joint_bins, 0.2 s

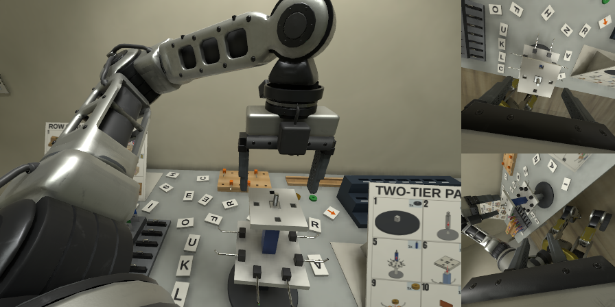R joints 129 63 -103 120 -30 69 39, 304 -108 1132, -17 68 -71, 18 -68 -71, 36. L joints 122 54 -90 123 120 -101 116, 316 192 1087, 0 0 -100, 71 -71 0, 100. Torso joints 374. Base. Head 48 29. Camera 101 68 1274, 58 65 -49, 74 -67 0

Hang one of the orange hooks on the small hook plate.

128 128 128 128 128 128 128 83 128 128 126 125 127 130 121 230 128 128 128 128 128 128
